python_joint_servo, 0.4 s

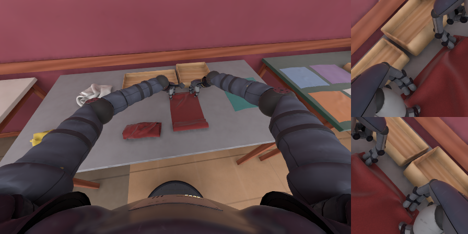R joints 77 20 -100 48 91 -32 4, 732 -127 16, 1 6 -100, 90 43 4, 27, tips 15 25 124, 24 66 126, 6 68 125, -10 40 66, -21 39 60. L joints 68 11 -82 55 45 -48 46, 712 25 16, 3 -6 -100, -98 18 -4, 26, tips 15 -25 124, 24 -66 126, 6 -66 126, -10 -41 66, -21 -39 60. Torso joints 683. Base. Head 0 54. Camera 122 0 584, 58 0 -81, 0 -100 0
right.servo_j([1.337, 0.358, -1.739, 0.845, 1.581, -0.556, 0.065])
right.gripper.move(0.027)
right.move_thumb(0.015, 0.025, 0.124)
right.move_index(0.024, 0.066, 0.126)
right.move_middle(0.006, 0.068, 0.125)
right.move_ring(-0.010, 0.040, 0.066)
right.move_little(-0.021, 0.039, 0.060)
left.servo_j([1.191, 0.190, -1.440, 0.955, 0.793, -0.837, 0.808])
left.gripper.move(0.026)
left.move_thumb(0.015, -0.025, 0.124)
left.move_index(0.024, -0.066, 0.126)
left.move_middle(0.006, -0.066, 0.126)
left.move_ring(-0.010, -0.041, 0.066)
left.move_little(-0.021, -0.039, 0.060)
torso.move(0.683)
base.move(0.000, 0.000, 0.000)
head.move(-0.001, 0.950)

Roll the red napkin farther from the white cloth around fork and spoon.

right.servo_j([1.334, 0.356, -1.736, 0.838, 1.587, -0.561, 0.056])
right.gripper.move(0.013)
right.move_thumb(0.015, 0.032, 0.125)
right.move_index(0.024, 0.057, 0.126)
right.move_middle(0.006, 0.060, 0.125)
right.move_ring(-0.010, 0.041, 0.066)
left.servo_j([1.188, 0.190, -1.440, 0.956, 0.791, -0.837, 0.811])
left.gripper.move(0.011)
left.move_thumb(0.015, -0.031, 0.125)
left.move_index(0.024, -0.057, 0.125)
left.move_middle(0.006, -0.056, 0.126)
left.move_little(-0.021, -0.039, 0.059)
